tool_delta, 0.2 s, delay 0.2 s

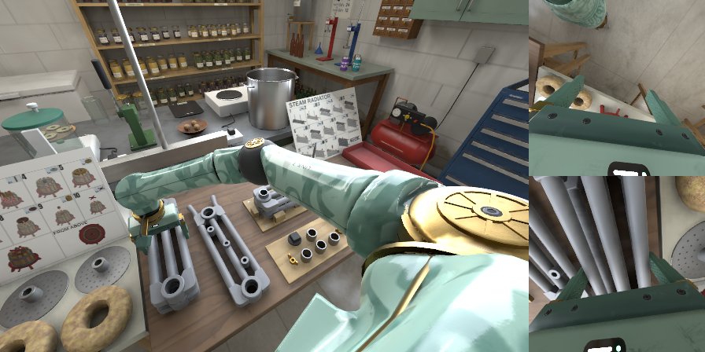R -283 533 328, 1 100 -1, -89 0 -46, 101. L -434 290 -220, 1 100 0, -69 1 -73, 110. Base. Head -46 40. Camera 579, 0 65 76, 100 0 0

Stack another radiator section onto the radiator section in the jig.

R487448451499500519484 L502500499500500500500 B500500500
